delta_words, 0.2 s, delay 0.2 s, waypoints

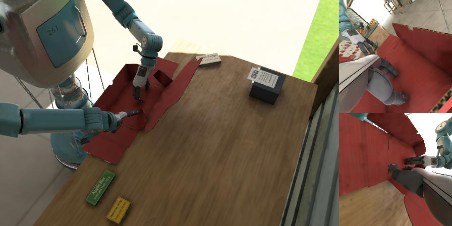R -130 844 507, 59 79 -20, 3 22 98, 46, tips 62 86 75, 26 143 97, 2 149 107. L -117 891 741, 6 100 -4, 42 1 91, 54, tips 15 -14 124, 21 -81 125, 4 -84 125. Base. Camera 1689, 0 81 58, 100 0 0

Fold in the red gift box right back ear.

R right 21 down 14 away 9 tipaway 0 open 2t500500500i500500500m508506490 L down 5 away 2 tipaway 0 open 4t500502500i500497500m500500500 B500500500
